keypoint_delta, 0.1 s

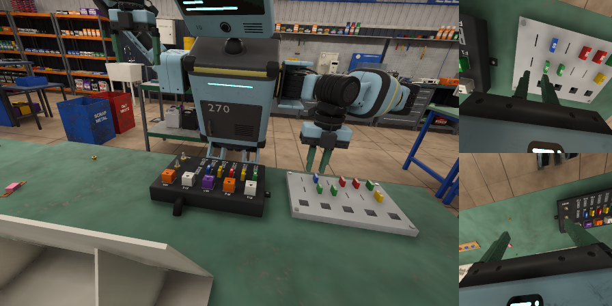R -272 36 673, 0 100 0, 99 0 -17, 110. L 253 273 490, 0 100 0, 99 0 -17, 24. Base. Camera 371, 2 44 90, 100 -6 0

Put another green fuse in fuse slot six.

R500500500500500500500501500 L524516498500501501500501501 B500500500
